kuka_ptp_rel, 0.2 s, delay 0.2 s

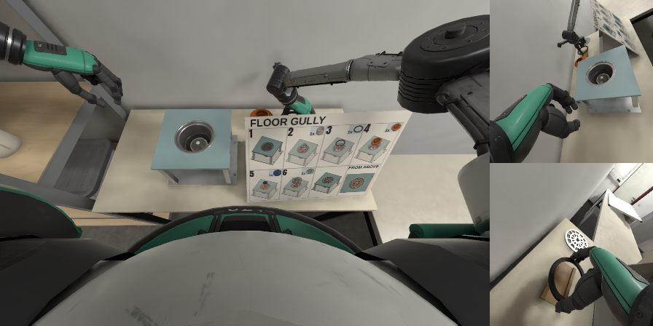R joints 87 18 -122 68 -106 86 -36, 531 -202 49, 0 0 -100, 6 -100 0, 92, tips 15 -6 124, 24 101 125, 6 102 125, -10 42 58, -22 41 52. L joints 13 51 16 110 86 -99 -41, 401 342 274, 0 0 -100, -49 87 0, 18, tips 15 -30 125, 24 -63 125, 7 -63 126, -10 -40 66, -22 -39 59. Torso joints 338. Base. Head 0 62. Camera 82 0 573, 43 0 -90, 0 -100 0

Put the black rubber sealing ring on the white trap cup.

R: PTP_REL {A1 2.55, A2 1.72, A3 0.15, A4 3.78, A5 -0.20, A6 0.88, A7 -0.81}
R: GRIP(77.1)
R: SET_thumb({thumb_x 1.7, thumb_y -0.2, thumb_z -0.6})
L: PTP_REL {A1 -0.04, A2 0.00, A3 0.05, A4 0.06, A5 0.01, A6 -0.01, A7 0.02}
L: GRIP(18.1)
